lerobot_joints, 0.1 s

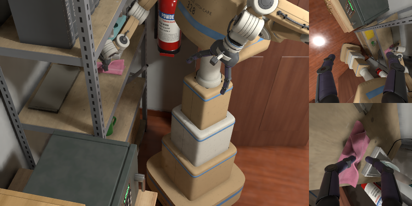R joints 32 20 -52 71 29 -111 105, 390 -381 1000, -11 -61 -78, -14 -77 62, 24, tips 0 -21 146, 0 20 147. L joints 152 62 -116 110 -84 40 -109, 350 339 1411, 22 -34 -91, 29 -87 39, 126, tips 0 75 146, 0 -74 147. Torso joints 750. Camera 1008 1009 2200, -40 -59 -70, -83 55 1
{"right_j1.pos": 31.6, "right_j2.pos": 19.8, "right_j3.pos": -52.3, "right_j4.pos": 71.1, "right_j5.pos": 29.2, "right_j6.pos": -111.2, "right_j7.pos": 104.6, "right_grip.pos": 19, "right_thumb_x.pos": 0.0, "right_thumb_y.pos": -20.5, "right_thumb_z.pos": 146.0, "right_index_x.pos": 0.0, "right_index_y.pos": 19.8, "right_index_z.pos": 146.7, "left_j1.pos": 152.1, "left_j2.pos": 62.0, "left_j3.pos": -116.1, "left_j4.pos": 109.7, "left_j5.pos": -84.1, "left_j6.pos": 39.8, "left_j7.pos": -109.0, "left_grip.pos": 100, "left_thumb_x.pos": 0.0, "left_thumb_y.pos": 74.6, "left_thumb_z.pos": 146.0, "left_index_x.pos": 0.0, "left_index_y.pos": -74.1, "left_index_z.pos": 146.5, "t1.pos": 749.6}

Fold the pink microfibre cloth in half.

{"right_j1.pos": 30.6, "right_j2.pos": 19.9, "right_j3.pos": -51.4, "right_j4.pos": 70.1, "right_j5.pos": 29.3, "right_j6.pos": -109.2, "right_j7.pos": 104.0, "right_grip.pos": 19, "right_thumb_x.pos": 0.0, "right_thumb_y.pos": -20.7, "right_thumb_z.pos": 146.0, "right_index_x.pos": 0.0, "right_index_y.pos": 19.7, "right_index_z.pos": 147.0, "left_j1.pos": 152.1, "left_j2.pos": 62.0, "left_j3.pos": -116.1, "left_j4.pos": 109.7, "left_j5.pos": -84.1, "left_j6.pos": 39.8, "left_j7.pos": -109.0, "left_grip.pos": 100, "left_thumb_x.pos": 0.0, "left_thumb_y.pos": 74.6, "left_thumb_z.pos": 146.0, "left_index_x.pos": 0.0, "left_index_y.pos": -74.1, "left_index_z.pos": 146.5, "t1.pos": 749.6}
